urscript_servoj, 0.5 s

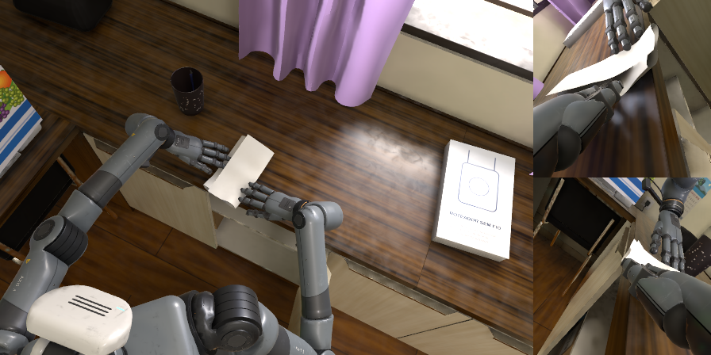R joints -34 29 38 133 84 -80 -48, 332 -410 734, 16 12 -98, 76 62 20, 28, tips 58 103 74, 33 143 97, 6 153 101, -22 144 97. L joints 79 -8 -52 36 92 -67 -68, 563 -246 743, 7 -10 -99, 38 92 -6, 28, tips 58 -103 74, 33 -143 96, 6 -153 101, -22 -144 97. Torso joints 490. Camera -48 -201 1883, 39 -19 -90, -33 -94 5
servoj([-0.5948, 0.5049, 0.6650, 2.3131, 1.4724, -1.3882, -0.8340]) # right
rq_move(180) # right
set_thumb([0.058, 0.103, 0.074]) # right
set_index([0.033, 0.143, 0.097]) # right
set_middle([0.006, 0.153, 0.101]) # right
set_ring([-0.022, 0.144, 0.097]) # right
servoj([1.3701, -0.1415, -0.9014, 0.6251, 1.6108, -1.1662, -1.1867]) # left
rq_move(180) # left
set_thumb([0.058, -0.103, 0.074]) # left
set_index([0.033, -0.143, 0.096]) # left
set_middle([0.006, -0.153, 0.101]) # left
set_ring([-0.022, -0.144, 0.097]) # left
set_torso([0.490])

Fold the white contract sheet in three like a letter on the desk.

servoj([-0.5864, 0.5100, 0.6529, 2.3009, 1.4618, -1.3803, -0.8372]) # right
rq_move(182) # right
set_index([0.034, 0.142, 0.098]) # right
set_middle([0.006, 0.152, 0.101]) # right
set_ring([-0.022, 0.144, 0.098]) # right
servoj([1.4189, -0.2052, -0.9196, 0.5008, 1.5961, -1.1778, -1.2049]) # left
rq_move(220) # left
set_thumb([0.058, -0.103, 0.073]) # left
set_index([0.034, -0.142, 0.096]) # left
set_middle([0.006, -0.129, 0.121]) # left
